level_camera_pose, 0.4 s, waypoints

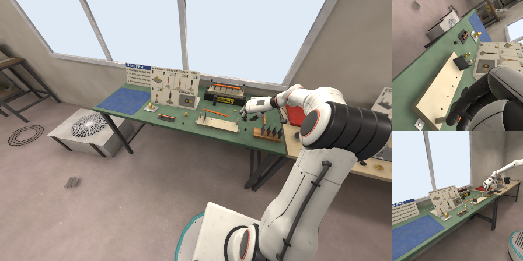R 345 587 630, 9 93 35, -95 -2 30, 14, tips 21 49 176, 34 84 178, 9 84 178, -14 58 94, -30 56 85. Base. Head 20 48. Camera 718, 0 75 67, 100 0 0
R586647407509593535405498530014t500500500i500500500m500500500r500500500l500500500 B500500500 E500500

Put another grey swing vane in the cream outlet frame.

R615648399510593535404500529014t500499500 E499500
